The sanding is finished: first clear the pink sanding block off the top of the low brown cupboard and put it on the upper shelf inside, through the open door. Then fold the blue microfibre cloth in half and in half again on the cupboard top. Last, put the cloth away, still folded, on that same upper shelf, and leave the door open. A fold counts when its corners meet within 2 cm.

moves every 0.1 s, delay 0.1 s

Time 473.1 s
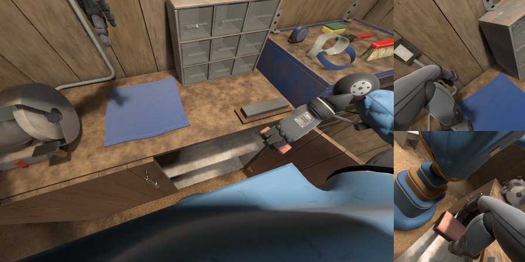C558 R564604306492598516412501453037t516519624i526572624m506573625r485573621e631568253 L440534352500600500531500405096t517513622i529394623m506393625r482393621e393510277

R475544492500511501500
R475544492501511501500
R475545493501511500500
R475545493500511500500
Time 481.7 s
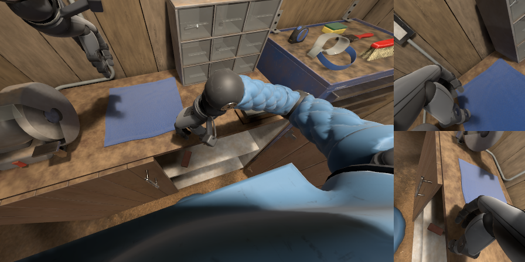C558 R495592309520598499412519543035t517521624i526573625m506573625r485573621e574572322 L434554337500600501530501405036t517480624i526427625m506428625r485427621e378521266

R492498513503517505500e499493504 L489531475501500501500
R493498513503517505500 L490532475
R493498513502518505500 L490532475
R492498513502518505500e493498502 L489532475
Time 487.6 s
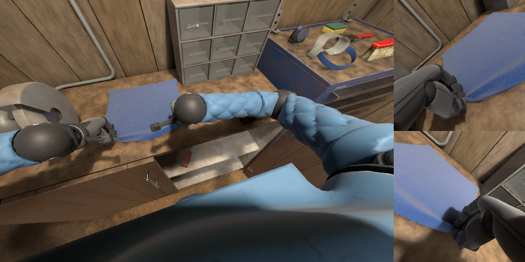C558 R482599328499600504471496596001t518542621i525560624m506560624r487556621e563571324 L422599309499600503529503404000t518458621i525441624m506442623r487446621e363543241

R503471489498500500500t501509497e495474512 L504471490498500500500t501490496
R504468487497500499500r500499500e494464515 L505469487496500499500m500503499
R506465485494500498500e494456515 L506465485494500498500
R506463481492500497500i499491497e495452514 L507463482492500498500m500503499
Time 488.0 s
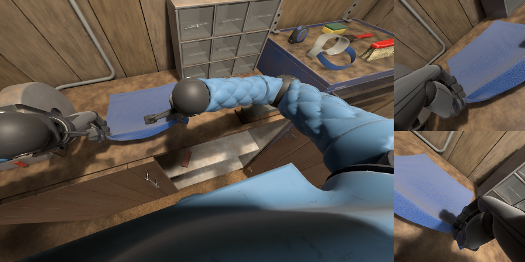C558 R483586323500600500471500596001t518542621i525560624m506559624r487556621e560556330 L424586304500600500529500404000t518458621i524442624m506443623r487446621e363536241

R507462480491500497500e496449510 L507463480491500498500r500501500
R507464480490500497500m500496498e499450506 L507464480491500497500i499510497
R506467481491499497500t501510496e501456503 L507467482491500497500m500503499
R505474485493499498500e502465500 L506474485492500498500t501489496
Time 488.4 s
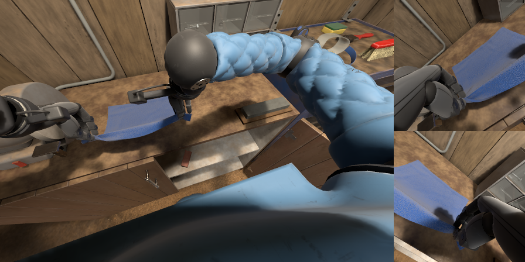C558 R486571314504599487471514595001t518542621i525560624m506559624r487555621e559534333 L426571296504599487529486405000t518458621i524442624m506443623r487447621e363527241

R503483491495500499500m500496499e503476499 L504483490495500499500m500503499
R502490495497501499500e502489500 L502490495497500499500t501488496i499510496
Re501496500 Lm500503499r500501500
Ri499491497 L501498499m500504499
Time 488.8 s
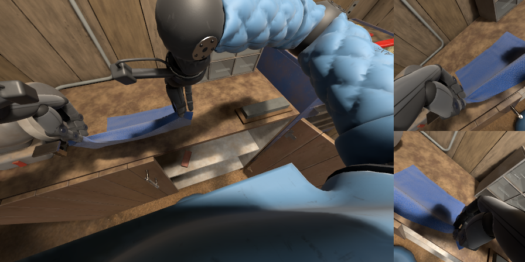C558 R487564310506598480472520594001t518542621i525560624m506559624r487555621e559527333 L428564292506598480529479407000t518458622i524443625m506444624r487447621e363524241

Rr500499500 Lt501488495
Li499511496
hold
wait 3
R500501503501499501500m500496498 L500501503502500501500
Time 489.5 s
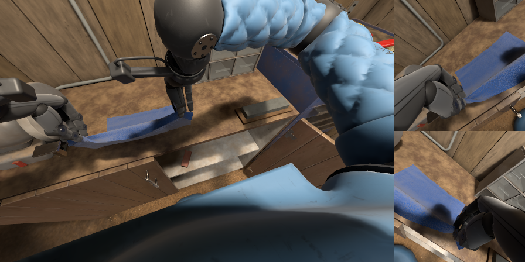C558 R487564310506598480472520594001t518542621i525560624m506558624r487554621e559527333 L428564292506598480529479407000t518458622i524443625m506444624r487448621e363524241

R499503508503499501500e507496500 L499503508505500503500
R498507515505500502500e509487498 L498507514508500504500
R496510522507501503500e510484497 L497510520511500506500
R495513527509500503500e507495498 L496513524514501507500
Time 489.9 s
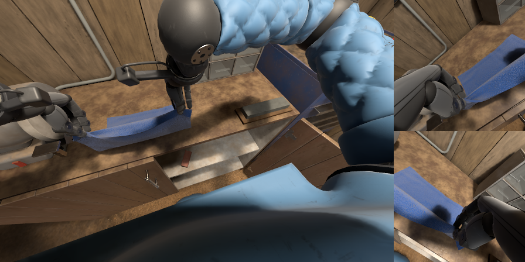C558 R486568317504599487471513595001t518542621i525560624m506558624r487554621e563523332 L426568299500600491530492405000t518458622i524443625m506444624r487448621e364526243

R494515530510499503500e505507500 L495516527515501508500
R493520530509500503500e506514502 L495520528514501507500t501488495
R494522530508500503500 L495522528513500506500
R495523526506500502500i499490497 L495523524510500505500
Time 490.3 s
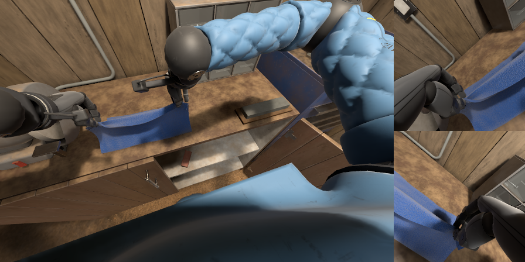C558 R482577332500600501470499595000t518542621i525560624m506558624r487554621e565527333 L423577312490599512528515405000t518458621i524442625m506444624r487448621e365533246

R495523522505500502500 L496524521508500504500
R495524520 L496525519506500503500
R496525519502500501500 L496525518504500502500
R497524517 L497523517503500502500
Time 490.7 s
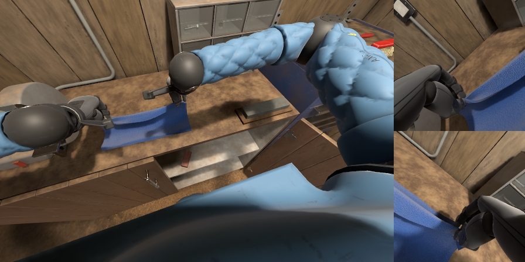C558 R480588341498600505470494595000t518542621i525560624m506558624r487554621e565534333 L421588322485597521527524407000t517458621i524442625m506444624r487448621e366541249

R497521515t501511496 L497521514503500502500e504509506
R498515510 L498515509
R499507505 L499508505
R500503501 L500503502501500500500
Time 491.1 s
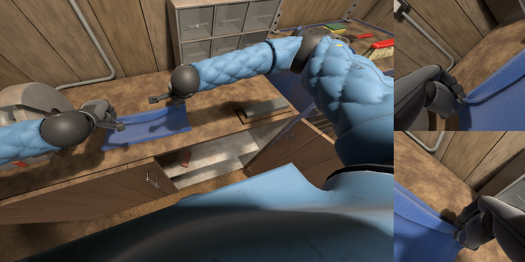C558 R479596347498600506470494595000t518542621i525560625m506558624r487554621e565539333 L420596327483596523527527408000t517458621i524442625m506444624r487448621e368544251

hold
Rm500495498
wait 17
Rm500496498
Rt500505498i499493498m500498499r500502500 Lt501494498i499507497m500501499r500497500
Rt499495501i500500499m500503500r499507500 Lt500505501i500499499m500495500r499491500
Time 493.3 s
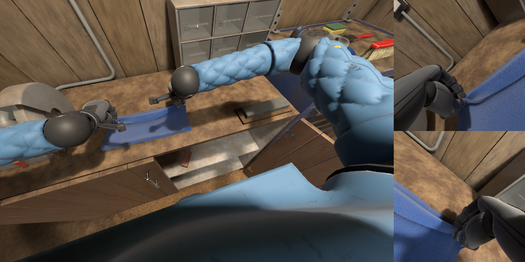C558 R478596347498600506470494595000t518542621i525560625m506558624r487555621e565539333 L420596327484596524527528408000t517458621i524442625m506444624r487448621e368545251

Rt499487502i500505500m500506500r499509500 Lt499513502i501493500m500491500r499489500
Rt499486502i501506500m500507500r499509500 Lt499515502i501493500r499491500
Lr499494500
Rt500496500m500502500 Lt500505500
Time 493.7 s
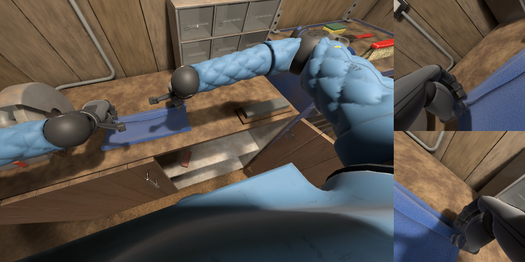C558 R478596347498600506470494595019t517529623i525565624m506565624r486565621e565539333 L420596327484596524527528408019t517471623i525435625m506435624r486436621e368545251

Rt500499500 Lt500501500
R501499500t500497500i500503500m500503500r500503500 Lt500502500i500498500m500497500r500497500
R500499503t500495500i500504500m500505500r500505500 L499498503t500505500i500495500m500495500r500495500
R498498507t500497500i500503500m500503500r500503500 L498498507t500503500i500497500m500497500r500497500
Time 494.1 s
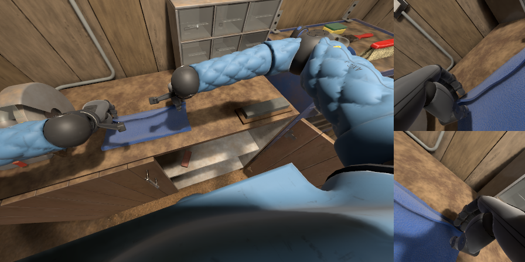C558 R478596348498600506470494595025t517526623i525568625m506568624r486568621e565539333 L419596328484596524527528408024t516474623i525433625m506433624r486433621e368545251

R497497510t500495500i500505500m500505500r500505500 L498497509t500505500i501495500m500495500r499494500
R497495511 L497495511
R497489510 L498489511
R497483509 L498483509r500499500
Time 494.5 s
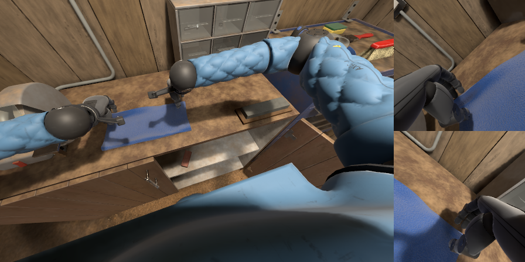C558 R477594352498600506470494595034t517522623i526572625m506572624r485572621e564538333 L418594333484596524527527408034t516478623i526428625m506428624r485427621e368544253

R498478506 L499478506
R500477502 L499477503
R501484500 L500485500
hold
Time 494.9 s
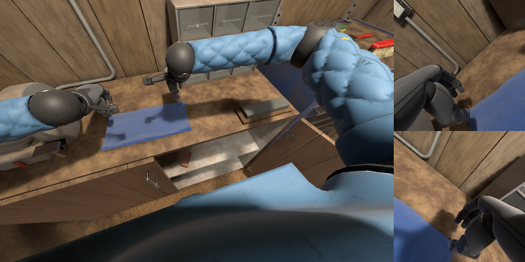C558 R476586354498600506470494595035t517521623i526573625m506573624r485573621e564534333 L417586335484596524527528408034t516478623i526428625m506428624r485427621e368540253

hold
hold
Rt500499501i500502501m500499500
Rt500492502i501510502m500491496r500495498
Rt500480502i502521502m500479480r501481487
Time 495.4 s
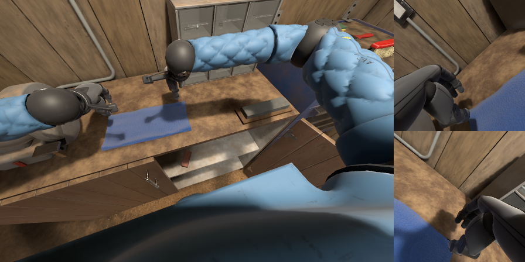C558 R476586354498600506470494595037t517519624i526576626m506571623r485572621e564534333 L417586335484596524527528408034t516478623i526428625m506428624r485427621e368540253

Rt500472499i502524500m500473462r502470468
Rt500474497i502522497m500481457r501473454
Rm500492472r500487461
Rm500498490r500497480
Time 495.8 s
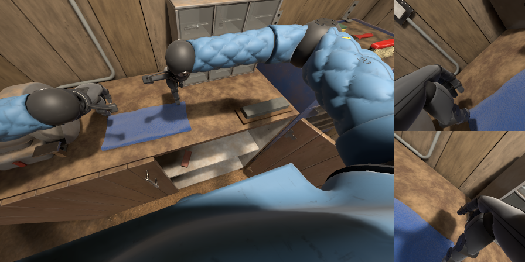C558 R476586354498600506470494595067t517490623i529603625m506544578r487539575e564534333 L417586335484596524527528408034t516478623i526428625m506428624r485427621e368540253

Rm500500496r500499494
Rr500500497
Rt500504501i499495501r500501497 L501495498
Rt500506502 L502490495499501500500e499492500
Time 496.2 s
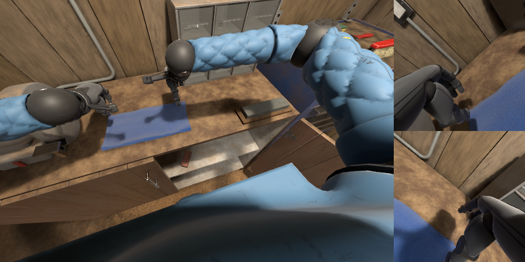C558 R476586354498600506470494595069t516488622i529604624m506544575r487540568e564534333 L417585334484596524527528408034t516478623i526428625m506428624r485427621e368540253

Rt500508502 L504481490497501499500e500486500
Rt500504501i500498500 L507470484495501499500e499482499
R498499498t500507501i499494501m500500499r500500499 L509461479494501499500e499478498
R493500496500499501500t500501500i500498500m500500501r500500499 L510458476493501499500e501476499
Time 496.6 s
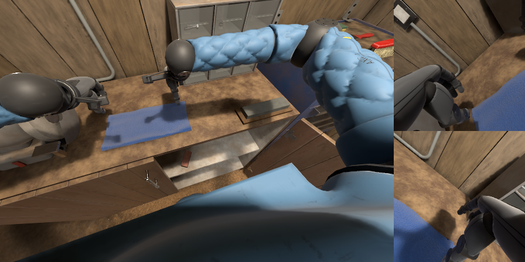C558 R476586354498600506470494595059t517496624i528598625m506544574r487540567e563534333 L420573328485597518526521406034t516478623i526428625m506428624r485427621e367532252

R483500491t500503501i500496501m500500501 L510455475493501499500e501474498
R472501486498498501500t500509501i499490501m500500498r500500498 L509454474492502498500
R463502482497497502500t500501500i500499500m500500499r500500501 L505456471492502498500
R458503480498497502500t500506500i500494500m500500498r500500499e460504497 L499459468492502498500
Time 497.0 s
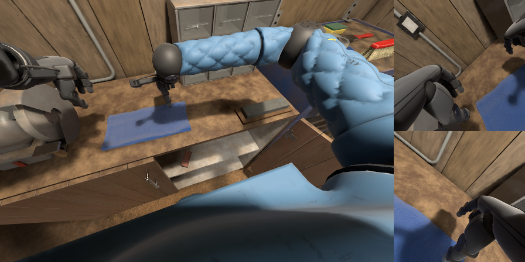C558 R464587349496600503467496594048t517503625i527590626m506544573r487540565e553536333 L423555316488599507524510403034t516478623i526428625m506428624r485427621e367521249

R455503479498497502500t500494499i501506499m500500502r500500501e456502494 L492464464493502497500
R455503478497497502500t500499500i500499500m500500501e458505492 L483470461495502497500
R456503478497497502500t500494499i500506499r500500501e459507489 L476477459496502497500
R458505480498497502500t500497499e461508487 L472484459496501496500
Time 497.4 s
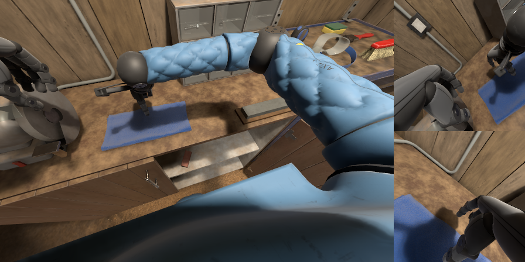C558 R443589339494600498463499593052t517499625i528592626m506544575r487540566e534537330 L417542299492600500521501402034t516478623i526428625m506428624r485427621e362517234

R461506481498497503500e464508486 L470487460496501496500
R465508483498498503500e469508486 L468489460497502497500
R468508485498498502500 L470490462497502497500
R469509484498498502500 L473490464497502497500
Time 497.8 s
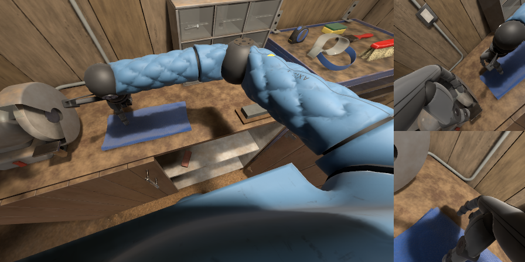C558 R427593332491599495459501591057t517496624i528596625m506544575r487540566e520541323 L403537282498600496518496402034t516478623i526428625m506428624r485427621e359523210

R471510485498498502500 L478492472498501497500
R474510487499498502500 L486494481
R479508490499498502500 L494496490499501500500
R487504493 L499498497499501500500
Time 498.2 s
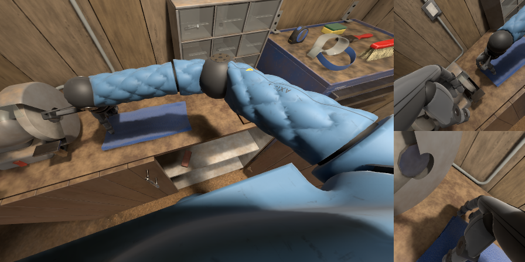C558 R414598326490599492457503590057t517496624i528596625m506544575r487540566e510545316 L396535273501600494516494401034t516478623i526428625m506428624r485427621e361527199

R494501496
hold
L502498499
R501498499
hold
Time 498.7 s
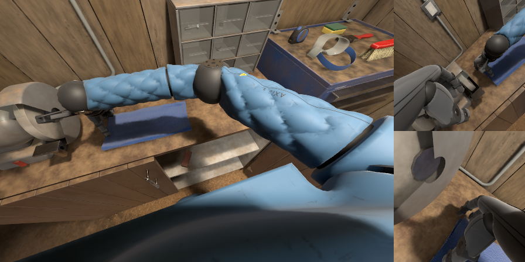C558 R412598325489599491456503590057t516496624i528596625m506544575r487540566e508545315 L396535273501600493516493401034t516478623i526428625m506428624r485427621e360527199

hold
hold
hold
R502498500
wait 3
R503502500498498500500
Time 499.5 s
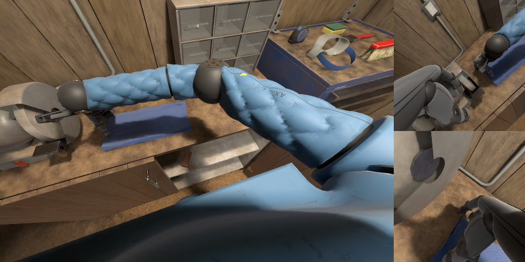C558 R412598326489599491456503590057t516496624i528596625m506544575r487540566e508545315 L396535273501600493516493401034t516478623i526428625m506428624r485427621e360527199

R505505500497496499500
R505505501498497499500
R504502501498499499500
R504501500499501500500
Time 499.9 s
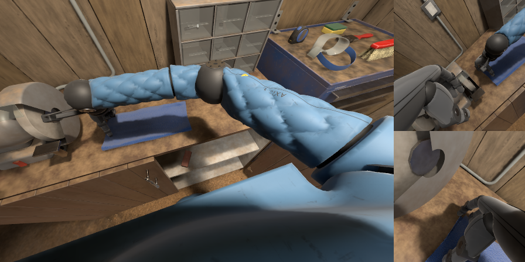C558 R414600326491599488453506588057t516496624i528596625m506544575r487540566e509546316 L396535273501600493516493401034t516478623i526428625m506428624r485427621e360527199

R504500499500504500500e500497500
R505500499500506500500
R504499499500506500500
R503500499
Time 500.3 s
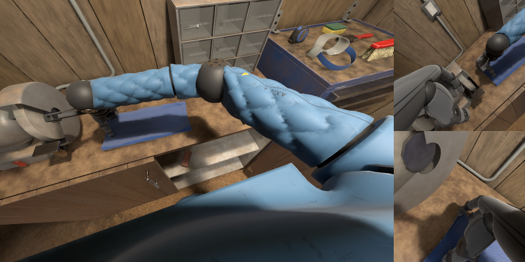C558 R415601326490599488459507591057t516496624i528596625m506544575r487540566e509546316 L396535273501600493516493401034t516478623i526428625m506428624r485427621e360527199

R502501499501501500500
R502501499502500501500
R501501499
hold
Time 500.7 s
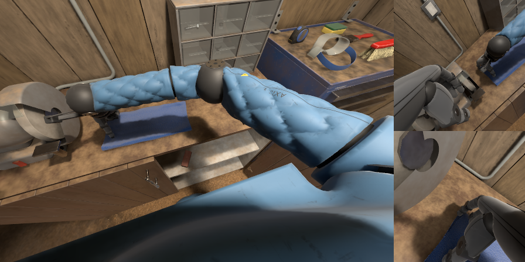C558 R415602326489599489460505592057t517496624i528596625m506544575r487540566e510546316 L396535273501600493516493401034t516478623i526428625m506428624r485427621e360527199

L501499499
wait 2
R502500499
R502501499t500498500i500502500
R502501498
R503501497t500497500i500503500
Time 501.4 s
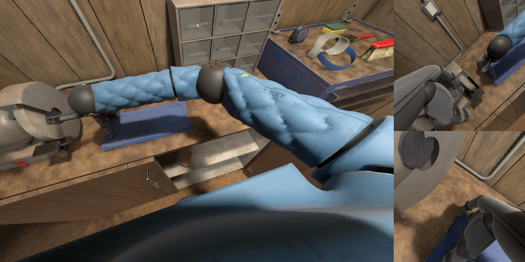C558 R415602326489599490460505592058t517496624i528597625m506544575r487540566e510546316 L395535273501600493516493401034t516478623i526428625m506428624r485427621e360527199

R503501497501500500500t501496500i501504500
R503501497t501495499i501504500
R503501497t501493498i501506499
R503501497500499500500e501506499
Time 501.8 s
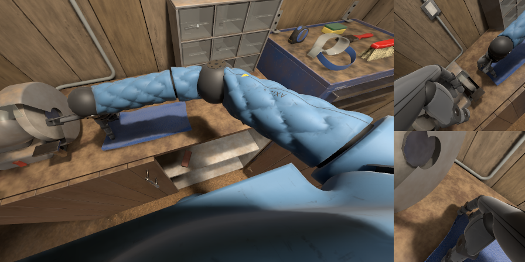C558 R416602325489599490460504592063t518493624i529601625m506544575r487540566e510547316 L395535273501600493516493401034t516478623i526428625m506428624r485427621e360527199

R503501496t500492497i501506498e501507499
R503500496t499493498
hold
Rt499497498i500502499
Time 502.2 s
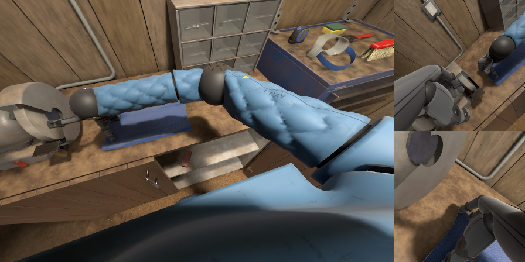C558 R416603324489599490459504591073t518485621i529607623m506544575r487540566e511548316 L395535273501600493516493401034t516478623i526428625m506428624r485427621e360527198

hold
Rt499501500
Rt499502501i500501499
Rt500503502
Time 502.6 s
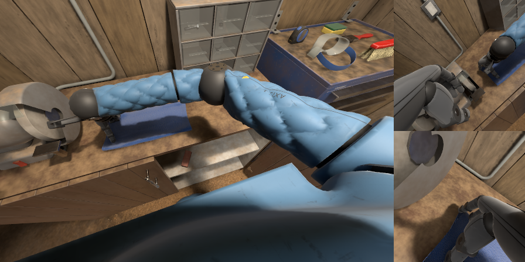C558 R416603324489599490459504591074t517484620i529605624m506544575r487540566e511548316 L395535273501600493516493401034t516478623i526428625m506428624r485427621e360527198

R501498499t500503502i500501500
R501495499499499499500t500503501
R501489499499498499500t500503501
R502483499499495499500i500499500
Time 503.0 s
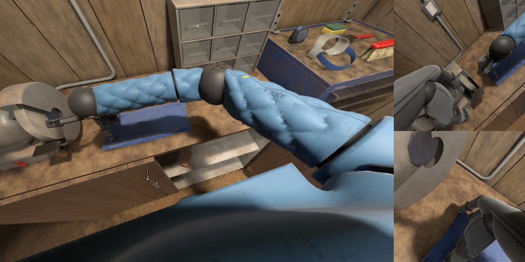C558 R416601324490599489458505591071t517488622i529606623m506544575r487540566e511547316 L395535273501600493516493401034t516478623i526428625m506428624r485427621e360527198

R503478499501490498500
R504476498503487497500
R503480497503489498500t500499500
R503486498502493499500
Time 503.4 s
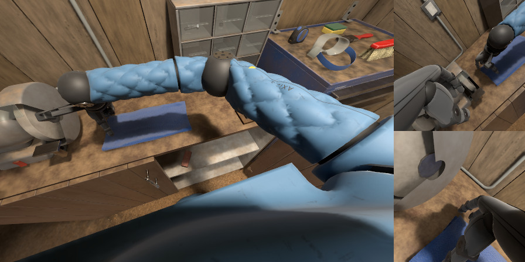C558 R417592323495599491444505583069t517488622i529605624m506544575r487540566e513542319 L395535273501600493516493401034t516478623i526428625m506428624r485427621e360527198

R502493499501496500500
hold
R502499499500500500500
hold
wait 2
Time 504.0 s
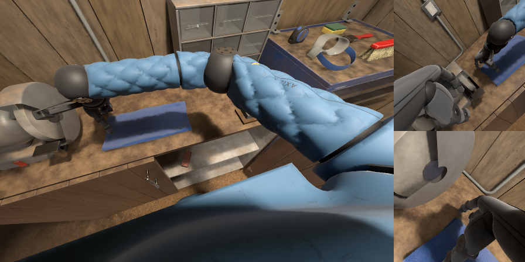C558 R418590323495600492441504581070t517488622i529605624m506544575r487540566e513541319 L395535273501600493516493401034t516478623i526428625m506428624r485427621e360527198

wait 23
R500500500500501500500t500504501i499492501
R499502501499501500500t500510502i499487502
R498505502498502501500t500514501i498485501
R497507503498503501500t500512501i499487500
R496507503498503501500i499496500
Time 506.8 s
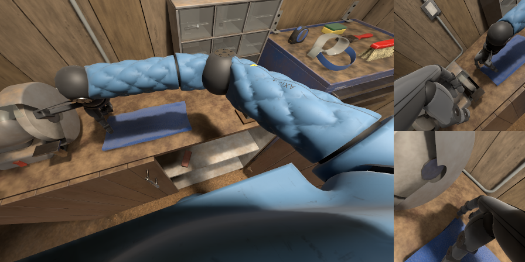C558 R417593324495599490443505582053t517497624i528590625m506544575r487540566e512543318 L395535273501600493516493401034t516478623i526428625m506428624r485427621e360527198

R496507502498503501500i499496500
R497507502498503501500t500502498
R497507503498502500500t500496499i500498500
R497505502498502500500t500504500i499492499m500500499r500500499
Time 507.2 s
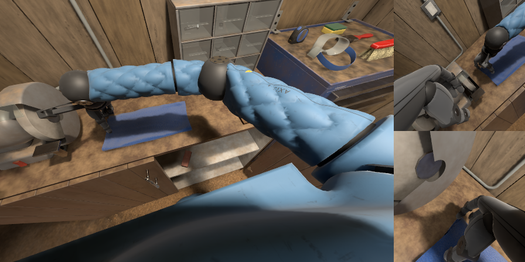C558 R414596326494599487447508584044t517504624i527585625m506544575r487540566e510546316 L395535273501600493516493401034t516478623i526428625m506428624r485427621e360527198

R498504501499502501500t500503500i500499500m500500501r500500501
R500504501499501501500m500500501
R501505500499500500500t500503500m500500501r500500501
R501504499499500499500i500497500m500500499r500500499
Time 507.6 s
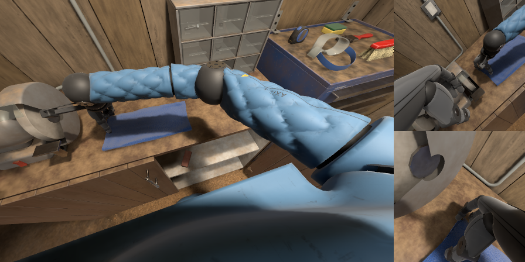C558 R413599326493599484449510585040t517506624i527583625m506544575r487540567e509547315 L395535273501600493516493401034t516478623i526428625m506428624r485427621e360527198

R502502499499501499500t500508500i499490499m500500497r500500497
R503500499499504500500t500498500i500501500m500500499r500500499e498498499
R505500500500507500500t500499500m500500501r500500501
R505499500500508500500t500498500
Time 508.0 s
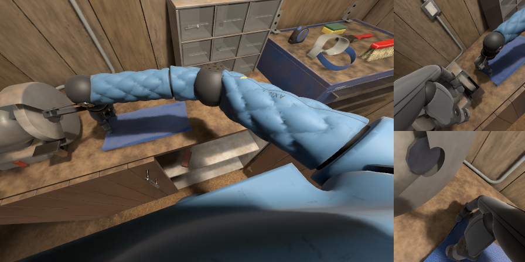C558 R414601326493598483452512587035t517510624i527580625m506544573r487540565e508547315 L395535273501600493516493401034t516478623i526428625m506428624r485427621e360527198

R505499499499508500500
R504500499498505499500
R502501499
R501501499499500499500
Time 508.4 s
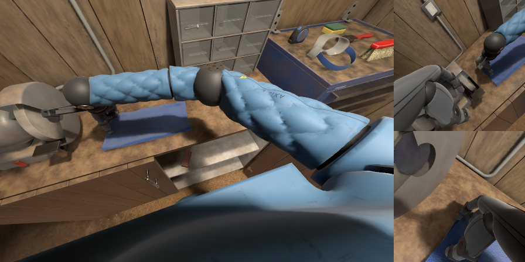C558 R415601326492598482461513591038t517509624i527584625m506544575r487540567e508547314 L395535273501600493516493401034t516478623i526428625m506428624r485427621e360527198

hold
R501500500499500500500
hold
hold
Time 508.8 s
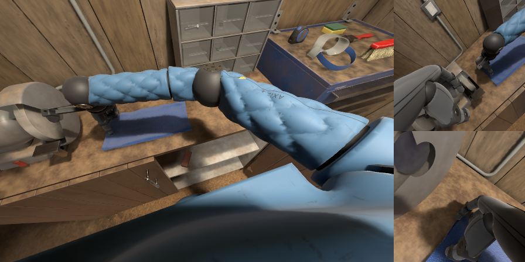C558 R415601326493598481461514591038t517509624i527584625m506544575r487540567e508547314 L395535273501600493516493401034t516478623i526428625m506428624r485427621e360527199

R502500499
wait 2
R502501499502500501500
R502502498504500501500i500501500
R502502498504500501500
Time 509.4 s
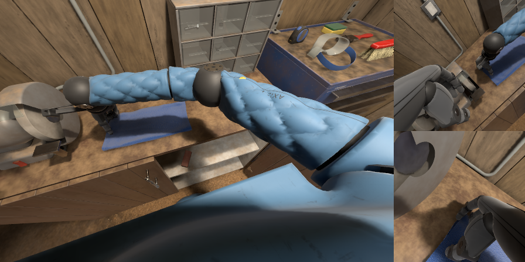C558 R415602326492598484461512591038t517509624i527584625m506544575r487540567e508548314 L395535273501600493516493401034t516478623i526428625m506428624r485427621e360527199

R502502499503500501500t500498500i500503500
R502501498502500501500t500497500
R503501498t500496500i501505500
R503501498500499500500t500495500i501506500
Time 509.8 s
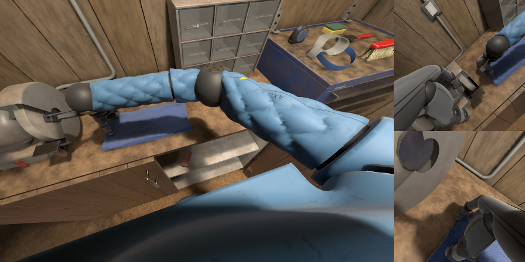C558 R415602326490599488461507592040t517508624i527585625m506544575r487540567e509548315 L395535273501600493516493401034t516478623i526428625m506428624r485427621e360527199

R503501498t500494500i501506500
R503500498500499500500t500493499i501507499
R503500498t499492499i501508499
R503501498t499492499i501508500
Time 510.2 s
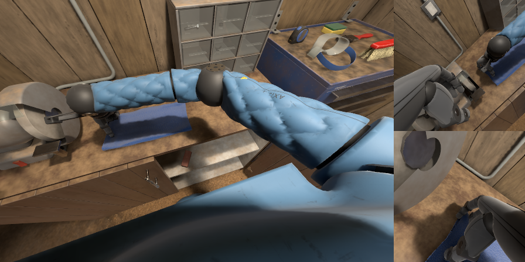C558 R415602325490599488459507591047t517503624i528590625m506544575r487540567e510548316 L395535273501600493516493401034t516478623i526428625m506428624r485427621e360527199

R503500497t499493499i501507500
R503500497501499500500t500493499i501507499
R503500498t500495499
Rt500497500i500502500
